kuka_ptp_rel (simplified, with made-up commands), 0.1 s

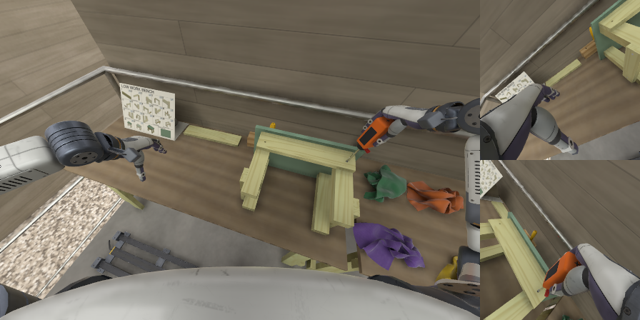R joints 13 54 20 114 66 -86 2, 499 -417 435, 16 9 -98, 97 19 17, 37, tips 12 18 128, 21 70 129, 0 71 132, -10 43 56, -22 42 51. L joints 75 83 -81 132 61 -57 42, 447 294 354, 0 0 -100, -97 25 0, 96, tips 15 12 123, 21 -106 124, 4 -107 125, -13 -107 121, -28 -104 102. Torso joints 842. Base. Head 0 52. Camera 121 3 786, 62 0 -79, 0 -100 0

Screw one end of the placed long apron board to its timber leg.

R: GRIP(22.0)
L: GRIP(95.4)
